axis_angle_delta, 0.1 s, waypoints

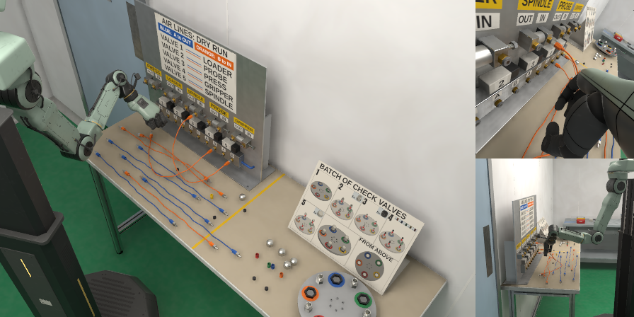R 591 -167 134, 17 -6 -98, -32 -95 0, 14, tips 22 33 129, 23 80 131, 8 52 90, -13 48 80. Base. Camera -844 -903 1464, 69 18 -70, 25 -97 0

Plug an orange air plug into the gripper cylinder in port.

position: 3.3 6.1 -8.3; rotation: 0.52 -0.43 0.74 0.6; thumb: 0.0 0.0 0.0; index: 0.1 -0.1 0.0; middle: 0.0 0.0 0.0; ring: 0.0 0.0 0.0
base: 0.0 0.0 0.0
